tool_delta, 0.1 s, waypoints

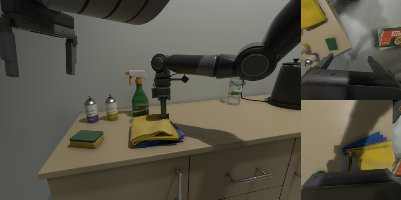R 44 237 564, 0 100 -9, -1 -9 -100, 6. L -225 20 324, -15 99 -4, -37 -9 -92, 110. Camera 286, -1 29 96, 100 4 0

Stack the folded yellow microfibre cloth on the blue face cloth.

R494503481500500504501 L500501500500500500500
